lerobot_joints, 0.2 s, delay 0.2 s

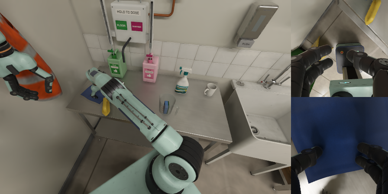R joints -20 81 -36 41 1 58 66, 856 -90 26, 27 0 -96, 22 -97 6, 70, tips 0 -47 176, 15 46 178, -15 46 178. L joints -24 24 -3 76 -51 107 78, 573 150 445, 0 0 -100, 0 -100 0, 29, tips 0 26 177, 15 -25 178, -15 -25 178. Torso joints 534. Camera 35 -41 817, 55 -35 -76, -54 -84 0
{"right_j1.pos": -20.0, "right_j2.pos": 81.4, "right_j3.pos": -36.0, "right_j4.pos": 41.3, "right_j5.pos": 0.7, "right_j6.pos": 57.7, "right_j7.pos": 66.4, "right_grip.pos": 46, "right_thumb_x.pos": 0.0, "right_thumb_y.pos": -46.7, "right_thumb_z.pos": 176.4, "right_index_x.pos": 15.2, "right_index_y.pos": 45.8, "right_index_z.pos": 178.1, "right_middle_x.pos": -15.2, "right_middle_y.pos": 45.6, "right_middle_z.pos": 177.9, "left_j1.pos": -23.6, "left_j2.pos": 23.6, "left_j3.pos": -3.2, "left_j4.pos": 75.8, "left_j5.pos": -51.3, "left_j6.pos": 106.7, "left_j7.pos": 78.4, "left_grip.pos": 19, "left_thumb_x.pos": 0.0, "left_thumb_y.pos": 26.2, "left_thumb_z.pos": 176.8, "left_index_x.pos": 15.2, "left_index_y.pos": -25.1, "left_index_z.pos": 178.0, "left_middle_x.pos": -15.2, "left_middle_y.pos": -25.1, "left_middle_z.pos": 178.0, "t1.pos": 533.9}

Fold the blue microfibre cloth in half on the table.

{"right_j1.pos": -16.7, "right_j2.pos": 82.3, "right_j3.pos": -36.1, "right_j4.pos": 37.5, "right_j5.pos": -0.3, "right_j6.pos": 60.0, "right_j7.pos": 63.9, "right_grip.pos": 46, "right_thumb_x.pos": 0.0, "right_thumb_y.pos": -47.4, "right_thumb_z.pos": 176.8, "right_index_x.pos": 15.2, "right_index_y.pos": 45.4, "right_index_z.pos": 178.1, "right_middle_x.pos": -15.2, "right_middle_y.pos": 45.2, "right_middle_z.pos": 178.0, "left_j1.pos": -23.6, "left_j2.pos": 23.7, "left_j3.pos": -3.2, "left_j4.pos": 75.6, "left_j5.pos": -51.4, "left_j6.pos": 106.8, "left_j7.pos": 78.4, "left_grip.pos": 19, "left_thumb_x.pos": 0.0, "left_thumb_y.pos": 26.5, "left_thumb_z.pos": 176.9, "left_index_x.pos": 15.2, "left_index_y.pos": -24.5, "left_index_z.pos": 178.7, "left_middle_x.pos": -15.2, "left_middle_y.pos": -24.5, "left_middle_z.pos": 178.7, "t1.pos": 533.7}
